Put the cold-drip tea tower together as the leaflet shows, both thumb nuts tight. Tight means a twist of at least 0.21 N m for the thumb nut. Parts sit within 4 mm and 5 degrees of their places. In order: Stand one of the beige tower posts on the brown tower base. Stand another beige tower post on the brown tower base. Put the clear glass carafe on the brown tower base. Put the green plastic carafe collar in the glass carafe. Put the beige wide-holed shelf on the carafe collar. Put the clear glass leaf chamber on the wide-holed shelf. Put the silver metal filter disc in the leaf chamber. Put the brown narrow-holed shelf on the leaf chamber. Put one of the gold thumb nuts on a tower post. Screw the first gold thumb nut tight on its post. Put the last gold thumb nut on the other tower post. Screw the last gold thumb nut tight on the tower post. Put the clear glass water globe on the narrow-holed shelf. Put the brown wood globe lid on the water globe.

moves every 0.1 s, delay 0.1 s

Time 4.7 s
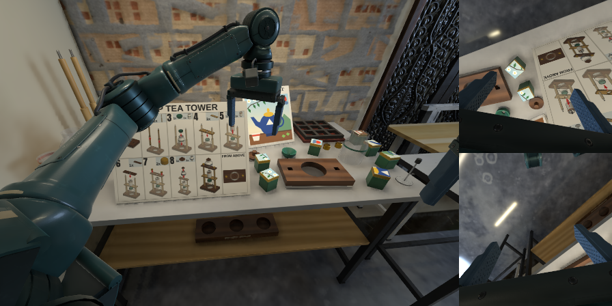C533 R577546285500600500410500545110e622524234 L512552358500600500410500544110e449529334 E527533

hold
R500499500 L500499500
R500495500e500495500 L500495500e500495500
R500490500e500490500 L500490500e500490500
R500486500e500485500 L500485500e500485500
R500482500e500482500 L500482500e500482500
R500477500e499479501 L500478500e501479500
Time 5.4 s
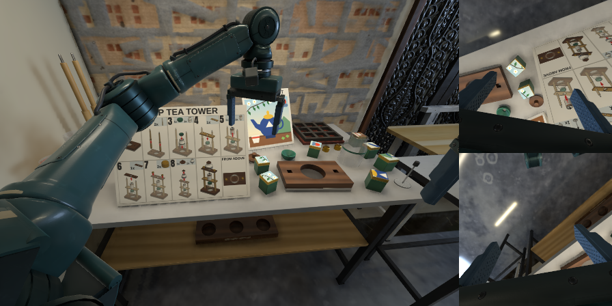C533 R577545285500600500410500544110e622524234 L512551358500600500410500544110e449528334 E527533

R500475500e499478501 L500475500e502478500
R500476500e499478501 L500476500e501478500
R500479500e500479500 L500480500e500479500
R500481500e500480500 L500481500e499480500
R500480500e500480500 L500480500e500480500
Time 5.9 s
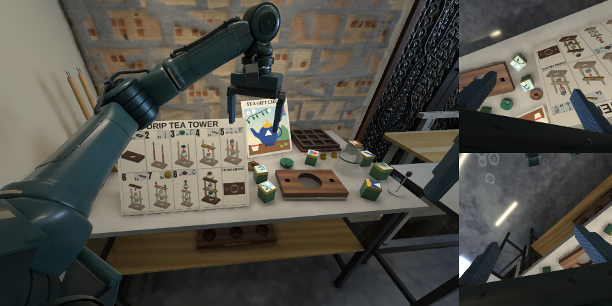C533 R578544285500600500410500544110e622524235 L513550358500600500410500544110e449528334 E527533

R500479500e500480500 L500479500e500480500
R500481500e500480500 L500480500e500480500
R500481500e500480500 L500480500e500480500
R500481500e500480500 L500481500e499480500
R500479500e500479500 L500480500e500479500
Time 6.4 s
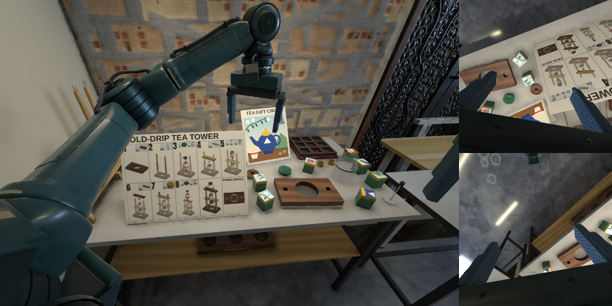C533 R578544285500600500410500545110e622524235 L513550358500600500410500544110e449528334 E527533

R500478500e500479500 L500479500e500479500
R500478500e500479500 L500479500e500479500
R500479500e500479500 L500479500e500479500
R500480500e500479500 L500479500e500480500
R500480500e500479500 L500480500e500480500
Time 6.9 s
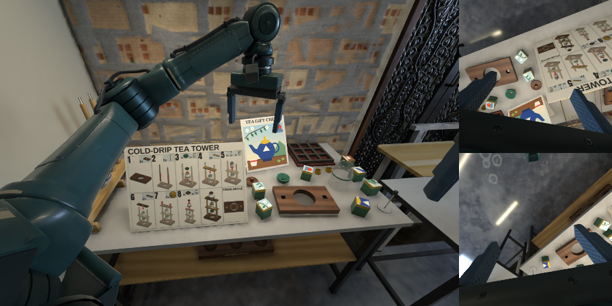C533 R578544285500600500410500545110e622524235 L513550358500600500410500544110e449528334 E527533

R500480500e500480500 L500480500e500480500
R500481500e500480500 L500481500e499480500
R500480500e500480500 L500480500e499479500
R500479500e500479500 L500479500e500480500
R500479500e500479500 L500479500e500480500
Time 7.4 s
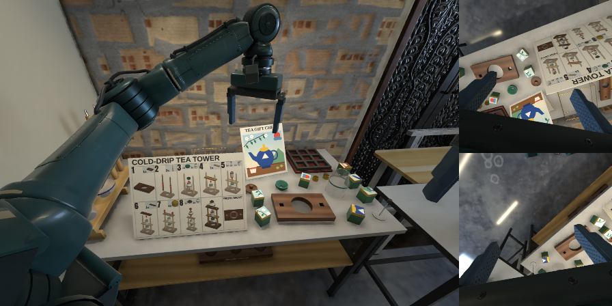C533 R578544285500600500410500545110e622524235 L513550358500600500410500544110e449528334 E527533

R500482500e500481500 L500482500e499481500
R500487500e501483499 L500486500e498483500
R500492500e501488499 L500491500e498488501
R500496500
hold
